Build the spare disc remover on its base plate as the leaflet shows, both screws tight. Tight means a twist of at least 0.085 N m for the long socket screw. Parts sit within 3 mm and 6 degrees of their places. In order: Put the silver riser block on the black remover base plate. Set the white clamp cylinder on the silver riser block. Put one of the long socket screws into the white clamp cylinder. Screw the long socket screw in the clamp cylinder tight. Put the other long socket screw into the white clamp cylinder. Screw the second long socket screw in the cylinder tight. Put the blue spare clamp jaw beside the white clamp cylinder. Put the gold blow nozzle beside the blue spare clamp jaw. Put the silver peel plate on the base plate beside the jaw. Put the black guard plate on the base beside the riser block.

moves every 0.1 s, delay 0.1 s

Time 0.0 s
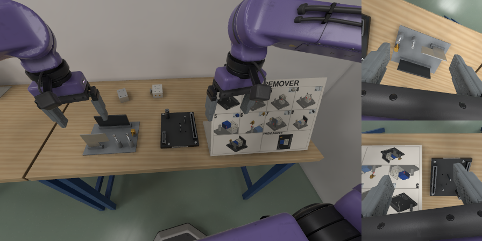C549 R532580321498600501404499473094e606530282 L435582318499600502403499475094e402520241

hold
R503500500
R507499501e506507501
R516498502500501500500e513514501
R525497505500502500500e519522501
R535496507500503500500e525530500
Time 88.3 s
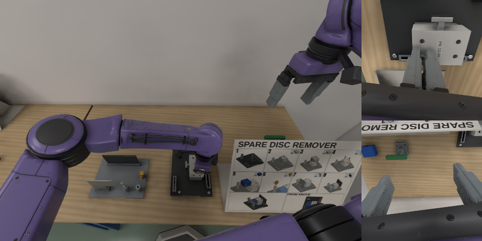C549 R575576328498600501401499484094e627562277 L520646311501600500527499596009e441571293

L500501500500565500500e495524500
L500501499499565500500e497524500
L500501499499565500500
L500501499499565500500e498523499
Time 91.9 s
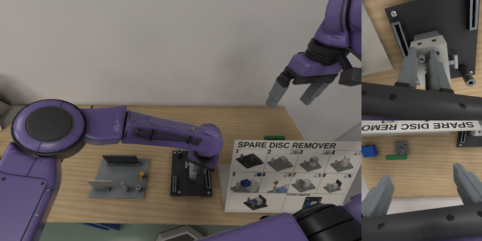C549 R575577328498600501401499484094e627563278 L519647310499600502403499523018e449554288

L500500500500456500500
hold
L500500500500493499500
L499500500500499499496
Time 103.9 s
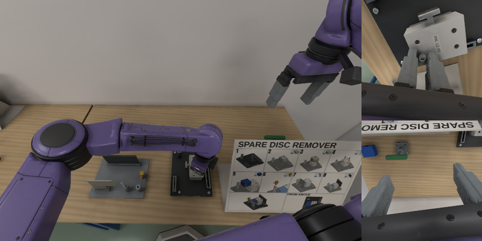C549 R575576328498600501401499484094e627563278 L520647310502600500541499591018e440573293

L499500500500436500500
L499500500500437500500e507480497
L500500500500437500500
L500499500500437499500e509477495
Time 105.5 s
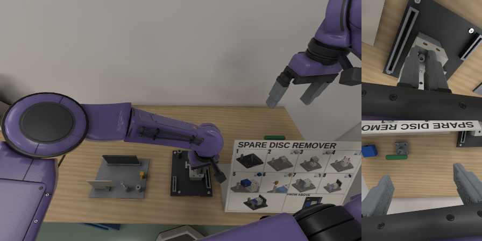C549 R575577328498600501401499484094e627563278 L520647310498600502403499474010e451550287

L500500500500500500497
hold
hold
hold
L499500500500522500500
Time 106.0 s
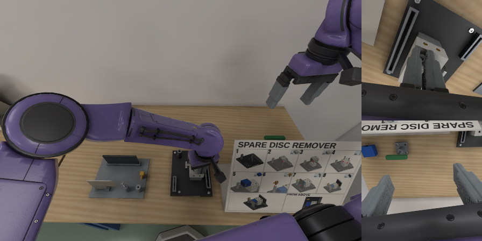C549 R575577328498600501401499484094e627563278 L520647310498600501403499475009e451551287

L499499500500543500500e487516508
L499499500500560500500
L499499500500562500500e484525510
L499499500500551500500
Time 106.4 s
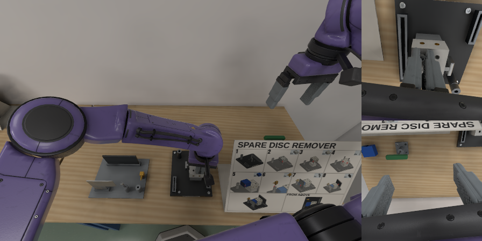C549 R575577328498600501401499484094e627563277 L519647310499600502405499531009e447556289

L499499499500537500500
L499499499500526500500
L499499499500522500500
L499499499499522500500e495511503
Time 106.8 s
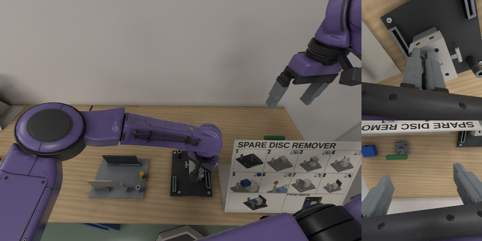C549 R575577328498600501401499484094e627563277 L519647310500600502424499565009e445560291

L499499499499524500500
L499499499499536500500
L499499500500549500500e492517503
L499499500500560500500
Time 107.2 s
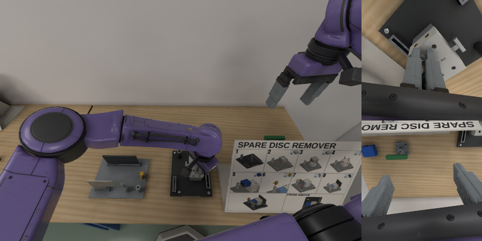C549 R575577328498600501401499484094e627563277 L520647310501600501454499589009e443565292

L499499500500564500500e492526504
L499499500500565500500
L499499500500565500500e492524502
L499499500500565500500
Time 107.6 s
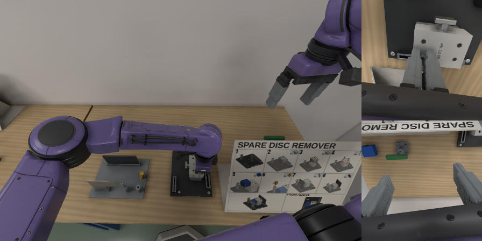C549 R575577328498600501401499484094e627563277 L520647311502600500528499596009e440573293

L499499500500565500500e494523501
L499499500500565500500
L499499500500565500500e495524499
L499499500500565500500
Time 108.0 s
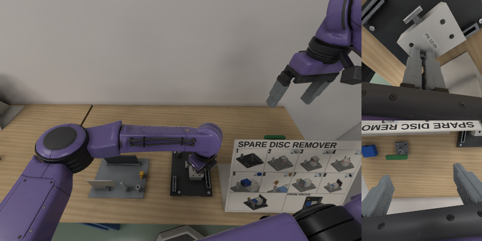C549 R575576328498600501401499484094e626562277 L520647310501600499587500550009e439580293

L499498500500565500500e496523498
L499499500500566500500
L498499500500562500500e498521498
L498499500500544500500
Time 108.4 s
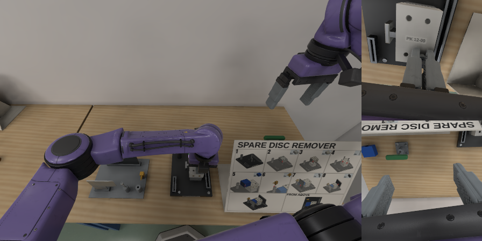C549 R575577328498600501401499484094e626563277 L520647310500600498597500476009e438587292

L498499500500523500500
hold
hold
hold
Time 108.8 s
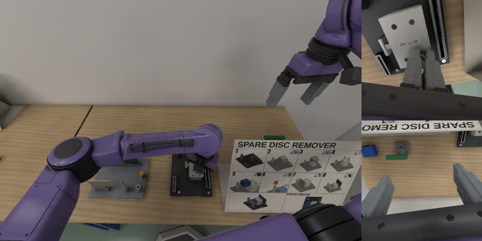C549 R575577328498600501401499484094e626563278 L520647310500600498590500457009e438589292

L499500500500500500500
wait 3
L499500500500500500500
hold
hold
